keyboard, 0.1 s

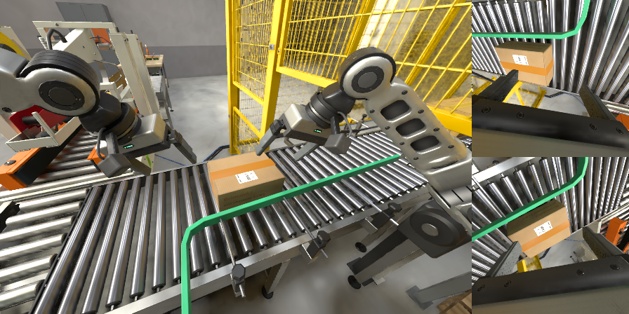R 111 232 314, -39 89 23, -91 -34 -24, 110. L -156 238 277, 25 91 33, -96 28 -5, 110. Base. Head -8 38. Camera 459, 0 61 79, 100 0 0

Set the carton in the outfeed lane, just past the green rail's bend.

esc
